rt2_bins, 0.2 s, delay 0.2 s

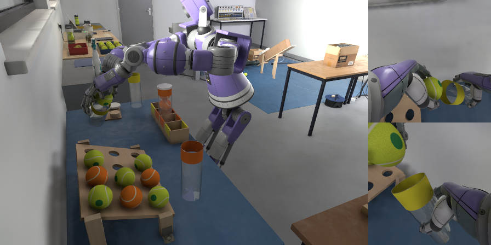R 642 102 188, -2 16 -99, 99 16 0, 68, tips 15 6 124, 23 88 125, 6 88 125, -10 43 56. L 621 229 300, 8 -47 -88, -99 -16 -1, 58, tips 15 -10 124, 24 -82 125, 6 -82 126, -10 -43 56. Base. Camera 699 1194 668, -35 -81 -46, -92 39 0

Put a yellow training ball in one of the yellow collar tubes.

0 128 128 128 128 128 128 116 127 127 129 128 128 128 128 129 128 128 128 128 130 114 116 128 129 130 142 128 128 128 128 128 128 128 128 128 128 128 128 128 128 128
